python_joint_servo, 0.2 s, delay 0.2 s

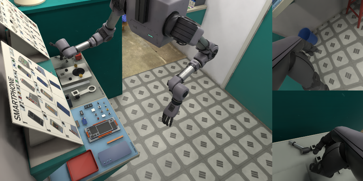R joints -3 30 92 -5 -106 151, 341 -578 914, 28 -27 -92, -83 -55 -9, 12, tips 15 28 125, 22 65 125, 5 43 74, -11 40 66, -27 37 60. L joints -57 7 126 0 -51 0, 83 305 826, -33 10 -94, -94 8 34, 96, tips 15 12 123, 26 -105 124, 5 -106 125, -16 -106 122, -40 -102 103. Torso joints 569. Base. Camera 794 649 1857, -50 -47 -73, -72 69 5
right.servo_j([-0.050, 0.522, 1.611, -0.083, -1.849, 2.637])
right.gripper.move(0.012)
right.move_thumb(0.015, 0.028, 0.125)
right.move_index(0.022, 0.065, 0.125)
right.move_middle(0.005, 0.043, 0.074)
right.move_ring(-0.011, 0.040, 0.066)
right.move_little(-0.027, 0.037, 0.060)
left.servo_j([-1.003, 0.123, 2.200, -0.004, -0.895, 0.000])
left.gripper.move(0.096)
left.move_thumb(0.015, 0.012, 0.123)
left.move_index(0.026, -0.105, 0.124)
left.move_middle(0.005, -0.106, 0.125)
left.move_ring(-0.016, -0.106, 0.122)
left.move_little(-0.040, -0.102, 0.103)
torso.move(0.569)
base.move(0.000, 0.000, 0.000)

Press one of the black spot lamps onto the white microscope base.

right.servo_j([0.042, 0.613, 1.459, 0.083, -1.877, 2.864])
right.move_thumb(0.015, 0.028, 0.124)
right.move_ring(-0.011, 0.041, 0.066)
right.move_little(-0.027, 0.037, 0.059)
left.servo_j([-1.002, 0.123, 2.200, -0.005, -0.896, 0.000])
